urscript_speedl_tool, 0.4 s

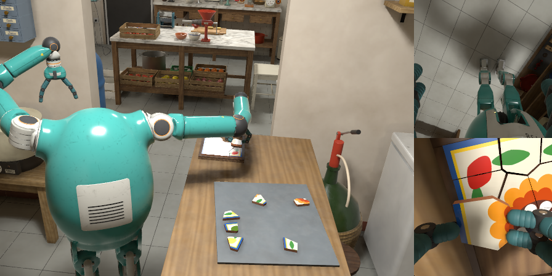R 194 933 1766, 0 100 -1, -97 0 24, 46, tips 0 -32 130, 12 31 131, -12 31 131. L -642 679 1655, 0 100 0, 95 0 32, 126, tips 0 75 145, 12 -74 147, -12 -74 147. Base. Camera 993, 2 46 89, 100 -4 0

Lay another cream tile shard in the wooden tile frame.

speedl(in_tool([-0.087, 0.009, 0.046, -0.01, -0.01, -0.18]), a=5) # right
rq_move(192) # right
set_thumb([0.000, 0.000, 0.000]) # right
set_index([0.000, 0.000, 0.000]) # right
set_middle([0.000, 0.000, 0.000]) # right
speedl(in_tool([0.000, 0.000, 0.000, 0.00, 0.00, 0.00]), a=5) # left
rq_move(0) # left
set_thumb([0.000, 0.000, 0.000]) # left
set_index([0.000, 0.000, 0.000]) # left
set_middle([0.000, 0.000, 0.000]) # left
set_base([0.000, 0.000, 0.000])
